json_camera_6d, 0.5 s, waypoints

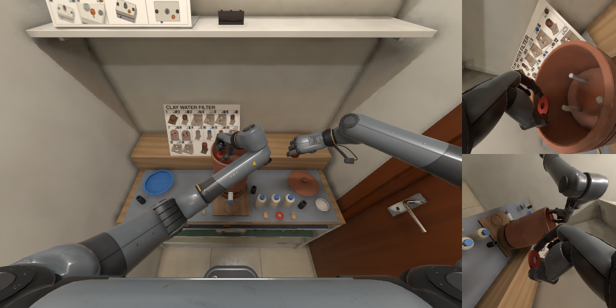R 271 -6 662, -13 24 96, -99 2 -14, 23, tips 16 17 124, 26 69 125, 6 44 68, -13 41 61. L -44 -5 676, -44 66 61, 42 75 -51, 22, tips 16 -18 124, 26 -69 125, 6 -44 64, -14 -42 56. Base. Head 0 50. Camera 876, 0 -64 -77
{"right": {"position": [0.271, -0.006, 0.662], "rotation": [0.058, 0.970, -0.234, -0.989, 0.025, -0.143], "gripper": 0.023, "thumb": [0.016, 0.017, 0.124], "index": [0.026, 0.069, 0.125], "middle": [0.006, 0.044, 0.068], "ring": [-0.013, 0.041, 0.061]}, "left": {"position": [-0.044, -0.005, 0.676], "rotation": [0.793, -0.029, 0.608, 0.419, 0.751, -0.511], "gripper": 0.022, "thumb": [0.016, -0.018, 0.124], "index": [0.026, -0.069, 0.125], "middle": [0.006, -0.044, 0.064], "ring": [-0.014, -0.042, 0.056]}, "base": [0.000, 0.000, 0.000], "head": [0.000, 0.872]}

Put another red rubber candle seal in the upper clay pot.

{"right": {"position": [0.265, -0.017, 0.658], "rotation": [0.042, 0.971, -0.237, -0.991, 0.011, -0.132], "gripper": 0.008, "thumb": [0.017, 0.024, 0.123], "index": [0.025, 0.063, 0.124], "middle": [0.006, 0.044, 0.068], "ring": [-0.013, 0.041, 0.061]}, "left": {"position": [-0.045, 0.018, 0.706], "rotation": [0.795, -0.029, 0.606, 0.417, 0.752, -0.511], "gripper": 0.007, "thumb": [0.017, -0.026, 0.123], "index": [0.025, -0.061, 0.124], "middle": [0.006, -0.044, 0.064], "ring": [-0.013, -0.042, 0.056]}, "base": [0.000, 0.000, 0.000], "head": [0.003, 0.872]}
